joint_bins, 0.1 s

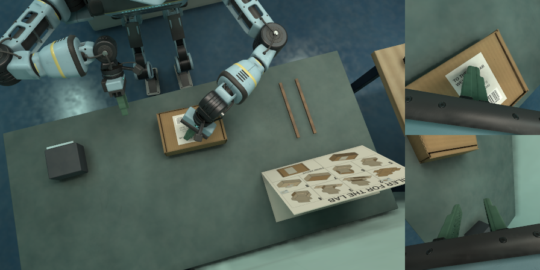R joints 136 41 -91 135 59 -91 4, 493 -139 985, 71 0 -71, 71 0 71, 40. L joints 116 30 -80 87 90 -66 15, 614 52 895, 21 -47 -86, -68 -70 22, 0. Torso joints 337. Base. Camera 844 50 1986, -20 5 -98, 21 98 1

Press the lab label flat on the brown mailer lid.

128 128 128 128 128 128 128 93 129 129 129 131 128 127 130 0 128 128 128 128
